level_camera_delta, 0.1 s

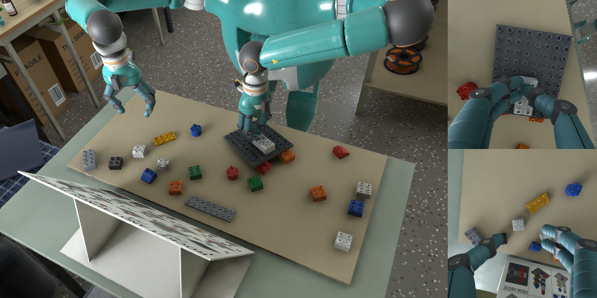R -286 626 713, 0 100 0, 99 0 -12, 54, tips 0 -36 146, 12 35 146, -12 35 146. L 26 712 687, -1 100 -1, 79 2 61, 0, tips 0 6 145, 12 -6 147, -12 -7 147. Base. Camera 784, -6 75 66, 100 8 0

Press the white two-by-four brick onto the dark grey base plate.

R500500500500500500501t500500500i500500500m500500500 L502494499498502498500t500503499i500497499m500498499 B500500500
